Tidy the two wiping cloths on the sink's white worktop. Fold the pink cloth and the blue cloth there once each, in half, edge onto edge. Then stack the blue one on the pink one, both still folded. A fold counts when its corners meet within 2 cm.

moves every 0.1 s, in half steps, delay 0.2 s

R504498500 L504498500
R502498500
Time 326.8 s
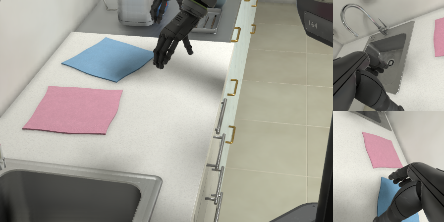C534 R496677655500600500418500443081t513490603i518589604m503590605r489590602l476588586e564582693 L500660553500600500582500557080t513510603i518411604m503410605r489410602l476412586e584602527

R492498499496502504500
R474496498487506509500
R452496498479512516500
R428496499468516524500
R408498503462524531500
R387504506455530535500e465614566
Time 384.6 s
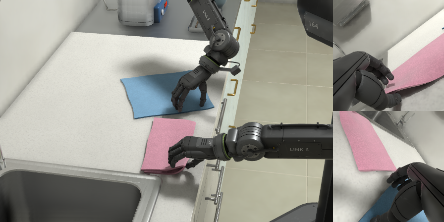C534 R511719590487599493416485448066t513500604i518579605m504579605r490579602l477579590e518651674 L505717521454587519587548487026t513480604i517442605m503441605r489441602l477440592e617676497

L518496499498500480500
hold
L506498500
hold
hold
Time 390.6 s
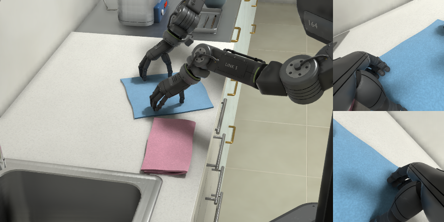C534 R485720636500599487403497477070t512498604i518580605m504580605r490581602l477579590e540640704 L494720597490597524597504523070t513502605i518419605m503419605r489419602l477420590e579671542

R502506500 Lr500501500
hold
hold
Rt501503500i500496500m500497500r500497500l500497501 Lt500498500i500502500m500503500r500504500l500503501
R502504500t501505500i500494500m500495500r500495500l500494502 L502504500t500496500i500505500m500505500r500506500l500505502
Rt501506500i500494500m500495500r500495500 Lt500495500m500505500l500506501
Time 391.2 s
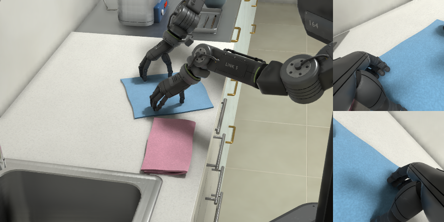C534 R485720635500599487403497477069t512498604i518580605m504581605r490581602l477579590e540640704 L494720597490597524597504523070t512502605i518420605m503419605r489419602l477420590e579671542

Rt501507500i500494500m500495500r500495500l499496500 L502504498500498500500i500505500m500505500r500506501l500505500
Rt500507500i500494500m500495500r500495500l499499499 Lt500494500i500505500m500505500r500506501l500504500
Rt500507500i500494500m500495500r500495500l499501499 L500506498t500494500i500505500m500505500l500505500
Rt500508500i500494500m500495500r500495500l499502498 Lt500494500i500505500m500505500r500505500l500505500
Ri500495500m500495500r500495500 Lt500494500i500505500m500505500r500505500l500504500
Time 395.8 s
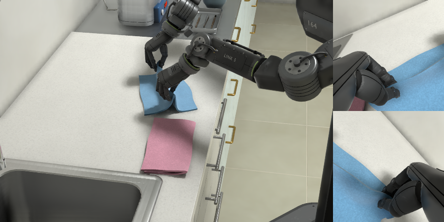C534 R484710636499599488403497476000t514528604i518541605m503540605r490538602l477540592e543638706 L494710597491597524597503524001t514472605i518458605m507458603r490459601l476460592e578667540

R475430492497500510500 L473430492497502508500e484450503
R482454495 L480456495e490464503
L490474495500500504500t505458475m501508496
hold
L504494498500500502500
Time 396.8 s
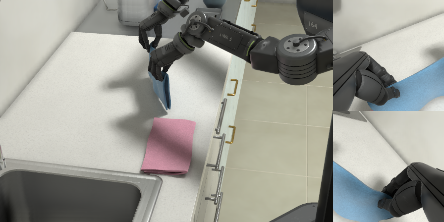C534 R480695635494599487403491477000t514529604i519542605m503540605r490538602l477540592e546637708 L489695595486596523597509523001t514472605i518458605m506458604r490459601l476460592e574655538

hold
hold
hold
hold
hold
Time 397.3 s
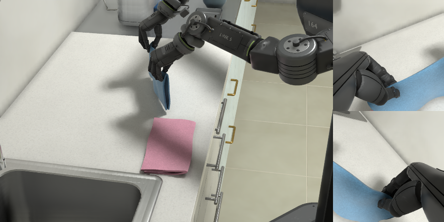C534 R480695635494599487403491477000t514529604i519542605m503540605r490538602l477540592e546637708 L489695595486596523597509523001t514472605i518458605m506458604r490459601l476460592e574655538

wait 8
R520506503 L522508506
R539518509500502502500 L539518511500500502500
R563532515 L563532517500500504500
R577542518498502504500 L577542518
R585548518498500504500 L587550521500500504500
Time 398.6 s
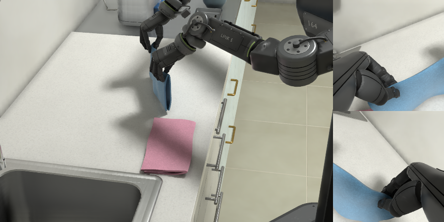C534 R482696635494599487403491477000t514529604i519542605m503540605r490538602l477540592e547637709 L491696596486596523597509523001t514472605i518458605m506458604r490459601l476460592e574656537

R589552519498500504500 L589556519498500504500e524540476
R589556519498498504500 L587558521498500504500e524540480
R585560518 L585560518498500504500e529554486
R581562516500498504500 L581562518500500504500e536570495
R575560516t505539477e518510507 L575560518e542580501
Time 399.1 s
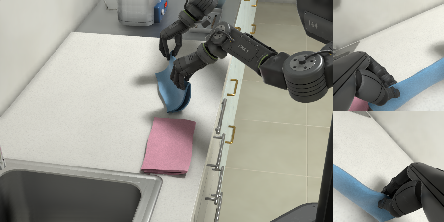C534 R497705639491599486403488478000t514529604i519542605m503540605r490538602l477540592e555635713 L506705600482596522597513523001t514472605i518458605m506458604r490459601l476460592e579664531

R563552513500500502500 L563554515e544578505
R549542510 L549544512500500502500e536562507
R532528506 L532530506
R518516503 L518516503
R508506501500500500500
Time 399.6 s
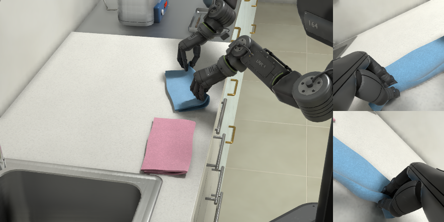C534 R510716642489598485404485478000t514529604i519542605m503540605r490538602l477540592e558637714 L519716603480596522596515523001t514472605i518458605m506458603r490459601l476460592e586677531

hold
hold
R504500500
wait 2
R494478500500500494500 L494476496500500494500
R484452499503500490500 L484450493503500488500
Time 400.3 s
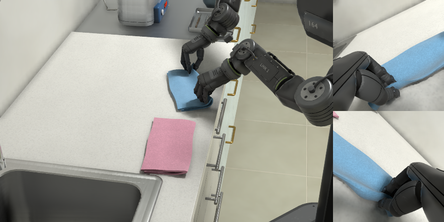C534 R512718642488598485404485478000t514529604i519542605m503540605r490538602l477540592e558637714 L521719603480596522596515523001t514472605i518458605m506458603r490459601l476460592e588680531

R468424498503500486500 L469420490503500484500e464438495
R456408495503498484500 L455404487503500482500e446398492
R445402488503498486500 L441398482503500484500e442378494
R435404479503500490500 L432400475503502488500e448370494
R429412463501502492500 L423412458503502490500e464392493
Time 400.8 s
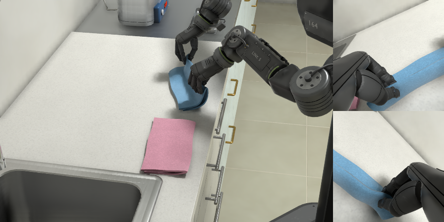C534 R507708642496599487403493478000t514529604i519542605m503540605r490538602l477540592e560634715 L516708602488596523597507523001t514472605i518458605m506458603r490459601l477460592e583673530

R426424446500504494500 L418424442502504494500e479416490
R429442429500506496500 L419442424500506496500
R434456415500508498500 L423458410500508500500
R447470402500510500500 L436472397498510502500
R462478391500512504500 L446480386498512504500
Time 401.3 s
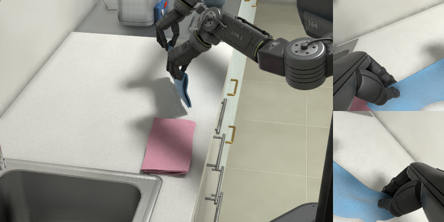C534 R493693634501599488402498479000t514529604i519542605m503540605r490538602l477540592e551634711 L501693593494597525598500520001t514472605i518458605m506458603r490459601l477460592e576653529

R473486382500514506500 L455486376496512506500
R479490376499514510500m501489494 L459490373495512508500
R479494376499514512500 L459496373493512510500e517490463
R477496378499514514500 L457498374493512512500
R475498380499514514500e425522382 L457498376491512513500
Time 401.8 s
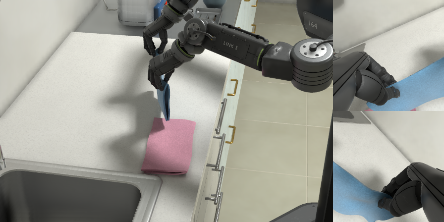C534 R485690612498599488401497487000t514529604i519542605m504540605r490538602l477540592e531639696 L490690572494597523599503512001t514472605i518458605m506458603r490459601l477460592e579650522

R475498380499514514500e433514379 L457498378491512513500
R477500380499514516500e439494373 L457500378491512515500
R477500380499514520500e448480368 L457502378493512518500
R479504384498512522500e456464364 L460506385493510519500r500502499
R478504394498512522500e468460371 L464506391493510519500
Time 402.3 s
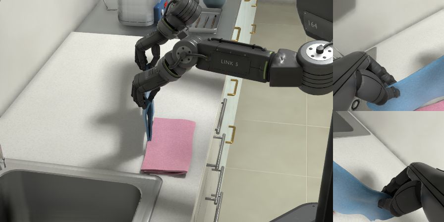C534 R479690589490599488401489496000t513529604i519542605m504541605r490538602l477540592e517643674 L480690549488597519599511503001t514472605i518458605m506458604r490459601l477460592e581649518

R481504408499510518500e477466384 L469508407493508518500
R483502427499508516500e485476403 L475506426493506514500
R489500453501506512500e493486431 L485506453495504510500r501502499
Re497492458 L496504474
R501498490500502504500t505539477
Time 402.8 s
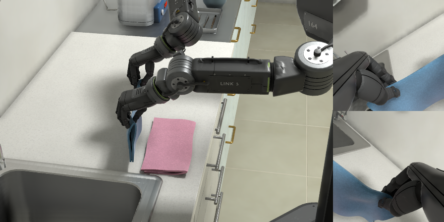C534 R475691571478597489402478503000t513529604i519542605m504541605r490538602l477540592e510637651 L473691530479596517598522496001t515472605i518458606m506458604r490460601l477460592e580651520

hold
hold
hold
hold
hold
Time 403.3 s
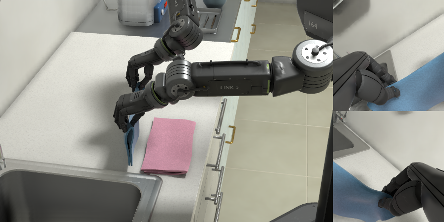C534 R474691569476597489403477504000t513530604i519542606m504541606r490538602l477540592e510636647 L472692528478596516597523495001t515472605i518458606m506458604r490460601l477460592e579651522

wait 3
R506500500 L508498501
R520510501 L522506500500500502500
R540524503500502502500 L542518501502500504500
R562538503e503448458 L564532501501502508500e560534416
R578546502500504504500e505430436 L582542500503504510500
R588550501e510428419 L592552501505506510500
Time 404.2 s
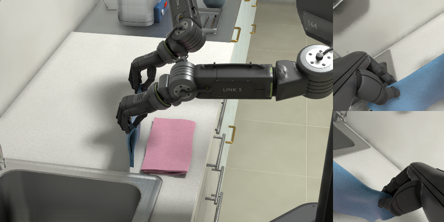C534 R477694569476596489403476505000t513530604i519542606m504541606r490538602l477540592e510636646 L474693528477596516597524496001t515472605i518458606m506458604r490460601l477460592e581652519

R590554501502504502500e517436403 L596556501507506509500
R588558501502504502500e524450392 L592562499507506509500
R584560500502506502500e531464382 L588564499508508507500
R580560500e535480384 L582564498508508507500
R574558500502504502500e536492392 L576560498508506507500
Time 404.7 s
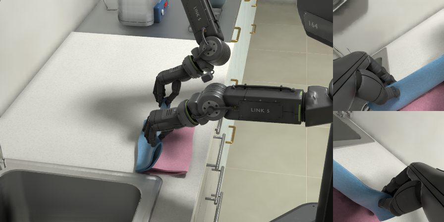C534 R493704568473596489404474507000t513530604i519542606m504541606r490538602l477540592e512623632 L490703527471594519595531494001t515472605i518458606m506458604r490460601l477460592e596660503

R562552501e533504410 L564554499506504506500
R550544500e530510426 L550546500504504504500
R532528500502502500500 L534530501
R518516501
hold
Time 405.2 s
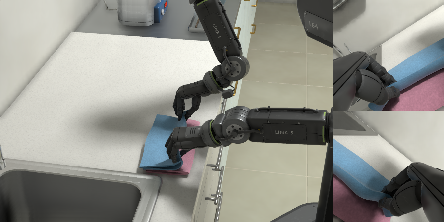C534 R506715568472595490404472509000t513530604i519542606m504541606r490538602l477540592e518621612 L502714526468592524593535491001t515472605i518458606m506458604r490460601l477460592e609668497

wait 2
L502500502
Rt505538478i495476486 Lt504459476
R504498502t503529486i497484492m500495496r499505500l499505501 L504498502t502468485i497516492m498503498r499497500l499496501
Rt500508497i499502499m499509500r499513501l498511501 L504496502t499490496i499498499m498492501r499489501l499489501
R504496502t499491500i499513500m499513500r499521501l499521501 L506496502t498507500i500486501m499485502r500487501l499479500
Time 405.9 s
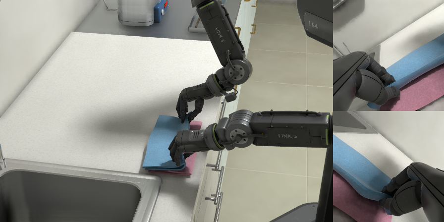C534 R507716568472595491404472509000t513530604i519542606m504541606r490538602l477540592e519622609 L504716526468591524593535491001t515472605i519458606m506458604r490460601l476460592e611669496

R504496500t500488500i499515499m500516500r500514500l501515500 L506496502t498510499i499484499m499485501r500485501l500485500
R506496500t500486501i499515499m500512500r501509499 L508496503t498512500i499485499l501493499
R508496501498500498500t500494501i499507500m500506500l501503499 L510496503t499506500i499494499m499496500l502497499
R512498501498500496500t500499500i500501500m500501500 L514498503500500496500t500501500i500499500m500500501l501498499
R516498501499500492500 L516498501500500494500i500502500m500501500
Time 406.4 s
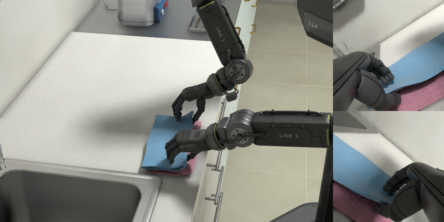C534 R508716568472596491404473509028t513519604i518560605m503559605r489558602l476559593e519622609 L504715526468592524593535491027t513481604i518440605m503441605r490441602l476441592e611669496

R520500499499500490500 L520500501499500490500
R522502500499500488500i500499500e500494502 L522500502499500490500
R524502500499500488500 L524500502499500488500
R524502500499500488500 L526500500499500488500
R520500499
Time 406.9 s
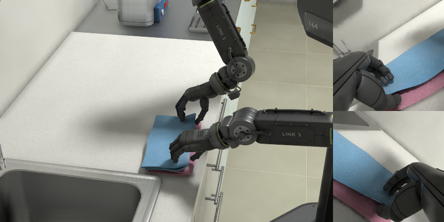C534 R511716567477597490403478510027t513520604i518559605m503559605r490559602l476561592e519621610 L508716526472593524595531491026t513481604i518441605m503441605r490441602l477439592e613668495

R512500501 L512500501
L506500502
hold
hold
hold
hold
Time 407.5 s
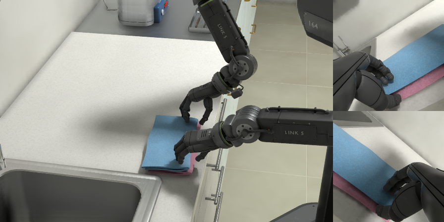C534 R514716567482598490402483510027t513520604i518559605m503559605r490559602l476561592e519621610 L510716526477594524596526491026t513481604i518441605m503441605r490441602l477439592e614667493

R500498504 L502498504
R500500506
hold
L502498504
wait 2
R502472502t500497500i500503500m500503500r500503500l501503500 L502474502t500503500i500496500m500496500r500497500l500496500
R500446506500498498500t500491500i500509500m500509500r500509500l501508500 L500448500498498498500t500509500i500491500m500490500r500491500l500491500
R494420526500494494500t500488500i500513500m500512500r500512500l501510500e498430556 L491420481491494487500t500512500i500488500m500487500r500488500l501490500
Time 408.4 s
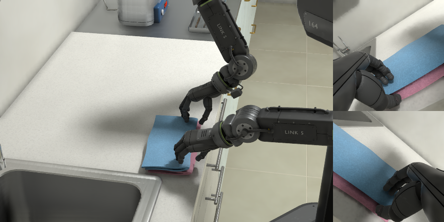C534 R513716568482598490402483510027t513520604i518559605m503559605r490559602l476561592e519621610 L510716526477594524596526491026t513481604i518441605m503441605r490441602l477439592e614667493

R488406549499492492500t500490500r500510500e495414590 L481406458484488479500i500491500m500491500
R483408573499492490500i500505500m500505500l500504500e495414616 L471406436482488475500r500495500
R477416591499492490500l500503500e498424636 L464416421486490479500l500499500
R472430604e494452658 L459428409491494485500l500499500
R470440608500498494500e493488678 L455438402
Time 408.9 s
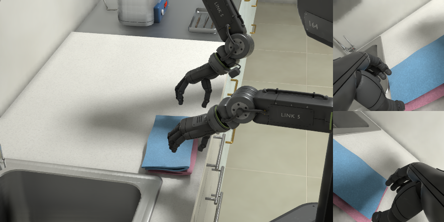C534 R512703573485598489401486506052t513507604i518572605m503571605r490572602l477572592e518609622 L508703521484597517598518494051t513492604i518429605m503429605r489428602l478428592e610659492

R472456600l500501500e493518674 L459454409498500496500l499499500
R478470585e499534648 L464466423498500498500l499499500
R486484557500500498500 L478482450
hold
hold
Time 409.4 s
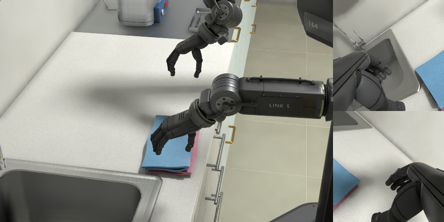C534 R506692592490599488401490504053t513506604i518572605m503572605r490573602l477574592e517605654 L500692503491599513599510495052t513493604i518428605m503428605r489428602l477427592e602651495

L502498494
hold
hold
hold
hold
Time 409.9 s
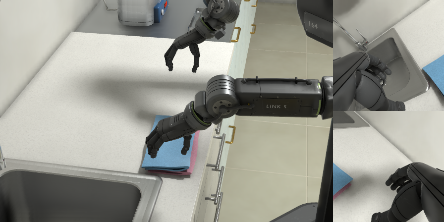C534 R505691596490599488401491504053t513506604i518572605m503572605r490573602l477575592e518607661 L498691500491599513599510495052t513493604i518428605m503428605r489428602l477426592e600650496

hold
hold
hold
hold
hold
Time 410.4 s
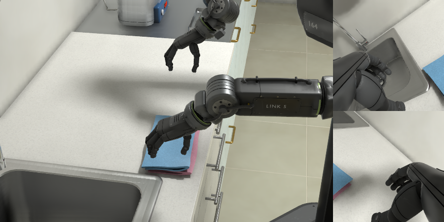C534 R505691596490599488401491504053t513506604i518572605m503572605r490573602l477575592e518607661 L498691500490599512599510495052t513493604i518428605m503428605r489428602l477426592e600650496

hold
hold
hold
hold
hold
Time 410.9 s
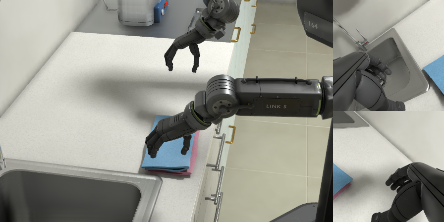C534 R505691596490599488401491504053t513506604i518572605m503572605r490573602l477575592e518607661 L498691500490599513599510496052t513493604i518428605m503428605r489428602l477426592e600650496

done
